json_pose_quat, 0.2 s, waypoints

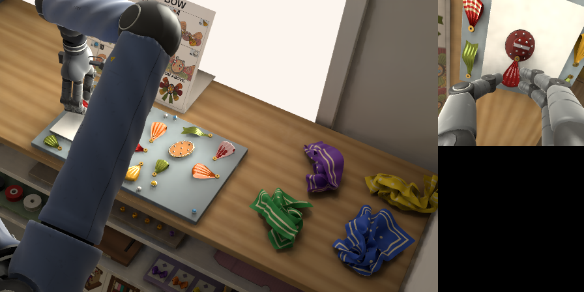R 575 405 59, 2 -5 -100, -84 -55 1, 32, tips 0 -28 176, 15 26 178, -15 27 178. Camera -128 -841 1416, 48 48 -73, 76 -64 8
{"arm": {"position": [0.575, 0.405, 0.059], "rotation": [0.017, 0.879, -0.475, 0.018], "gripper": 0.032, "thumb": [0.000, -0.028, 0.176], "index": [0.015, 0.026, 0.178], "middle": [-0.015, 0.027, 0.178]}}

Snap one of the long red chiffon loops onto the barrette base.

{"arm": {"position": [0.575, 0.405, 0.062], "gripper": 0.052, "thumb": [0.000, -0.038, 0.177], "index": [0.015, 0.036, 0.178], "middle": [-0.015, 0.036, 0.179]}}
